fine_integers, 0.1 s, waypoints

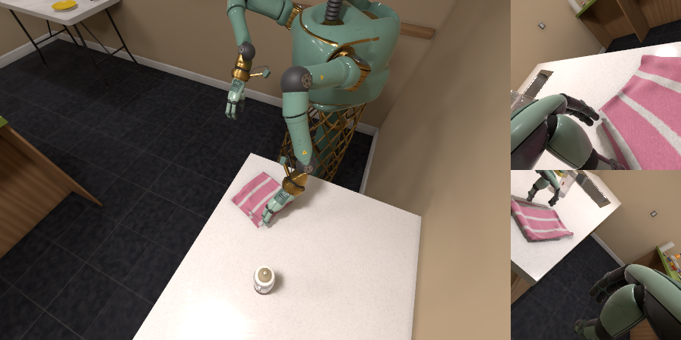R 383 31 133, 0 0 -100, 77 64 0, 36, tips 13 15 104, 18 64 105, 3 64 105. L 380 400 29, 0 0 -100, -91 -42 0, 65, tips 13 1 105, 18 -76 105, 4 -78 106. Camera 539 676 714, -19 -54 -82, -94 33 0
38319,3070,13298,-13248,-28460,-28,3596,1273,1521,10449,1777,6358,10537,329,6395,10517,37999,39979,2874,26484,-16863,-13,6501,1326,63,10472,1774,-7634,10547,378,-7763,10564

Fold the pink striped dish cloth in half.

38289,2980,13335,-13148,-28540,-80,3612,1218,1432,10471,1774,6364,10534,333,6415,10507,38532,39826,3523,27527,-15251,-1,4615,1226,-1037,10472,1774,-6534,10547,378,-6563,10564
